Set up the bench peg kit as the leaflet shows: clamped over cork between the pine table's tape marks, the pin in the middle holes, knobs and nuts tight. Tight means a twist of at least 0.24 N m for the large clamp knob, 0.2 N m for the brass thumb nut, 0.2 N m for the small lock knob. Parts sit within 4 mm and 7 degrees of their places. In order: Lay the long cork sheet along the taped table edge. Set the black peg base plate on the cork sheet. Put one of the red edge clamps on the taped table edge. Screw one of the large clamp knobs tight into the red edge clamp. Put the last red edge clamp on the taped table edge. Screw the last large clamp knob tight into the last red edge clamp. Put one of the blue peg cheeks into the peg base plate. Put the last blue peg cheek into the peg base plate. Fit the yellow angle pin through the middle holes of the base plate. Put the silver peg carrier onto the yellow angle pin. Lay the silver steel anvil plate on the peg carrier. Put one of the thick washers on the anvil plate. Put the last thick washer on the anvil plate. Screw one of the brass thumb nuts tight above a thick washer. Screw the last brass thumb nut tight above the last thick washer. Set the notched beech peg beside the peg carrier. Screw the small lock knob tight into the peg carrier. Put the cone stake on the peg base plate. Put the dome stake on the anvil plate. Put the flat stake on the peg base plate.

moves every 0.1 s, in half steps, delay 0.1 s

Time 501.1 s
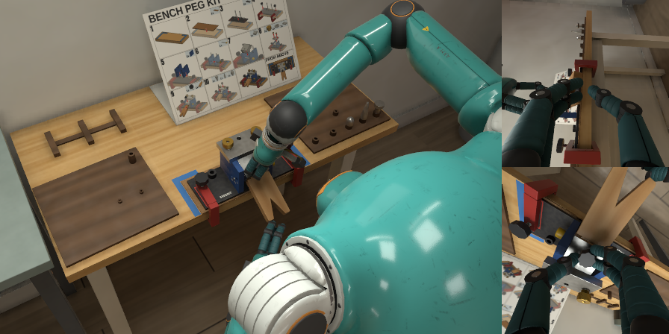C549 R509709433480592533455521413014t500484645i512515646m488516646e577629456 L520736403530501595501600498006t500512645i512489647m488489647e493710279

R502500497482586532500e508530503 L500500500
R502500497486570527500
R500500497488558521500
R500500497487554518500
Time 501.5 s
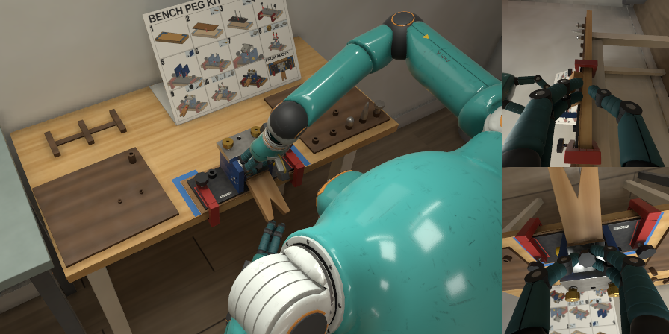C549 R509710433479592533408493462014t500484645i512515646m488516646e579637457 L520736403530501595501600499006t500512645i512489647m488489646e493710279

R500500497489552519500
R500500497489554519500
R500500497489552519500e501516498
R500500497489552519500
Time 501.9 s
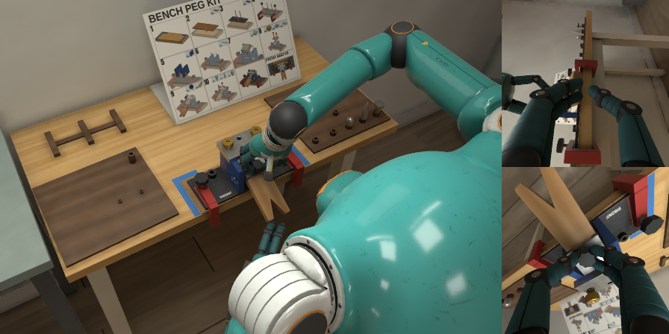C549 R509710433480592532403478503014t500484645i512515646m488516646e580642457 L520736403530501595501600498006t500512645i512489647m488489646e493710279

R500500497489554519500 Lm500499501
R500500497489554519500
R500500497489554519500
R500500497489552519500 Lm500499500
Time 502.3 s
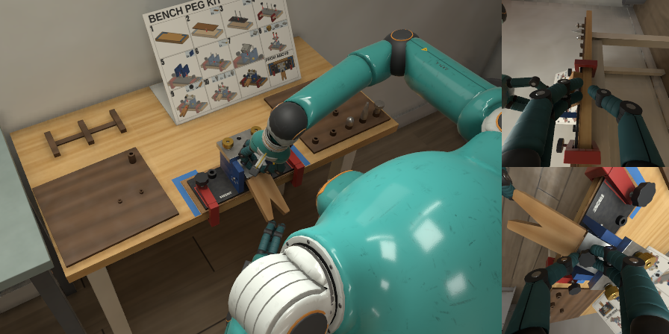C549 R509710433480592533416466542014t500484645i512515646m488516646e581647457 L520736403530501595501600498006t500512645i512489647m488489647e493710279

R500500497490544515500
R500500497493532510500
R501500498495522507500e500504500
R501500498495518507500
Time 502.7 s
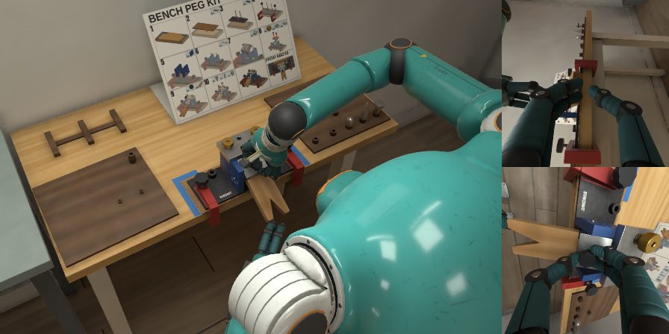C549 R509710432480592533436463567014t500484645i512515646m488516646e582652456 L520736403530501595501600498006t500512645i512489647m488489647e493710279

R501500498495516507500 Lm500499500
R501500498497516505500
R500500500501496498500
hold
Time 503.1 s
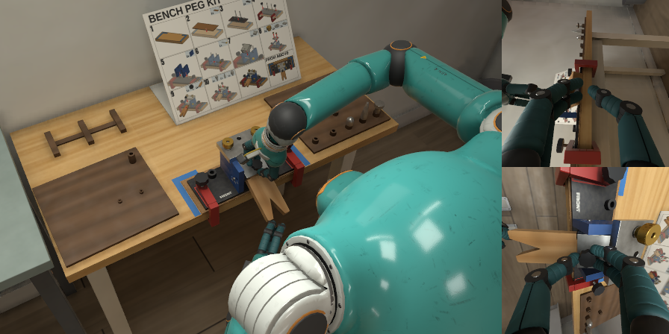C549 R509710432480592532445462574014t500484645i512515646m488516646e582653456 L520736403530501595501600498006t500512645i512489647m488489646e493710279

Lm500499501
hold
hold
R502500501498500499500t500523488i500482492m500480491
R503500502498504499500t500529484i500477490m500476489
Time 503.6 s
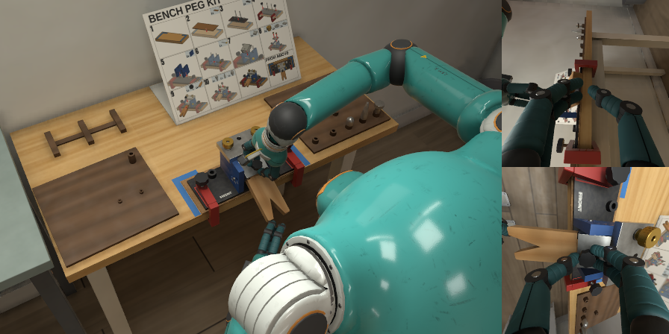C549 R509710432480592532441462571014t500484645i512515646m488516646e582652456 L520736403530501595501600498006t500512645i512489647m488489647e493710279

R503500502496516502500t500530483i500476489m500475488
R502500501494526508500
R502500501493532510500 Lm500499500
R502500501493534510500
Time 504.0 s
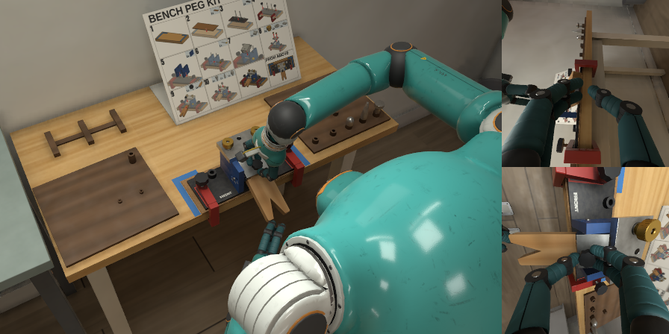C549 R509710433480593532452463580014t500484645i512515646m488516646e582654456 L520736403530501595501600498007t500512645i512489647m488488647e493710279

R502500501493534510500
R502500501495534511500
R502500501495530511500
R502500501494524508500e503504500
